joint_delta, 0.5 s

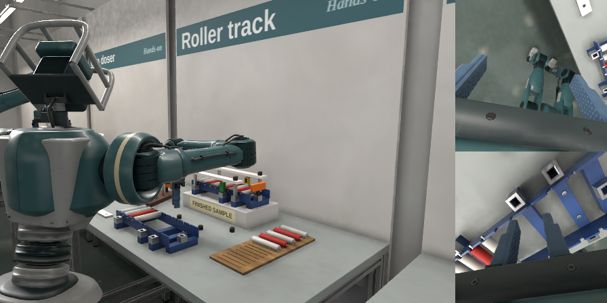R joints 94 41 -93 112 -87 88 -55, 414 -137 121, 0 1 -100, -81 -58 -1, 31. L joints 147 68 -115 104 117 -112 53, 362 362 338, 0 -1 -100, 29 -96 1, 110. Torso joints 404. Base. Camera -658 -664 468, 95 29 -13, 29 -96 1

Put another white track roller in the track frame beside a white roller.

R497697475542479488564500 L502498501497502497500500 T498 B500500500
